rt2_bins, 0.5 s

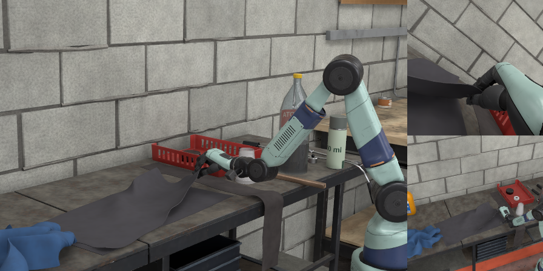R 557 -293 965, 57 -49 -66, 50 -43 75, 0, tips 16 40 126, 25 53 126, 6 54 127, -10 43 56, -22 42 51. Camera 687 1647 1524, -7 -97 -22, -100 7 2

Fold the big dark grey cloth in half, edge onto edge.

0 115 155 173 133 134 120 255 128 128 128 128 128 128 128 128 128 128 128 128 128 128 128
